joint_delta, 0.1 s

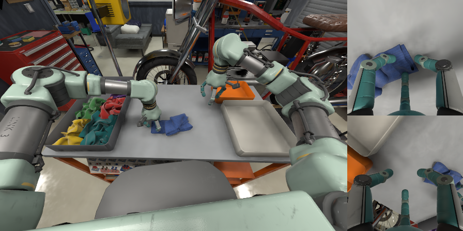R joints 82 41 -69 92 134 -135 -1, 537 -253 1018, 0 0 -100, -17 98 0, 60, tips 0 -38 146, 33 19 147, -33 19 146. L joints 94 18 -111 98 115 -83 11, 483 53 899, 0 0 -100, 3 100 0, 47, tips 0 32 146, 27 -16 146, -27 -16 147. Torso joints 390. Base. Head -7 50. Camera 104 -10 1420, 64 -7 -77, -11 -99 0

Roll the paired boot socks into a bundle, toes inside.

R500500500499500500499499t500500500i500500500m500500500 L495499499498496502499501t500500500i501500500m500500500 B500500500
